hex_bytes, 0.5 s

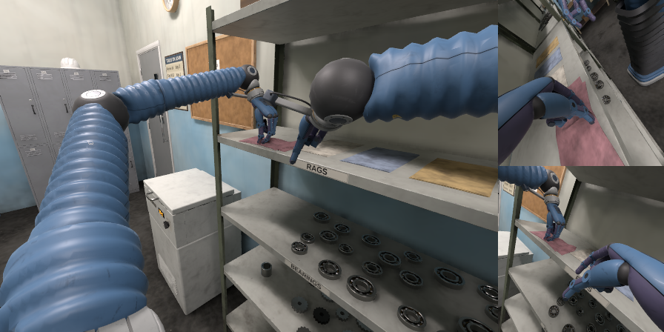R 119 140 513, -19 85 49, 44 -37 81, 25, tips 16 13 144, 15 69 142, 6 35 80, -9 32 70. L 47 176 793, -6 100 5, -76 -8 65, 0, tips 16 -32 144, 16 -49 140, 6 -36 76, -9 -32 67. Camera 1553, 0 33 94, 100 0 0

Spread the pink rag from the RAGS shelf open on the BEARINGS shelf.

7FF800800800800800CE18008008008008008008008008008008008007C67FE75D83B7F57FFFFF8027F07FE8028107FA8017F07DB8007E77BD
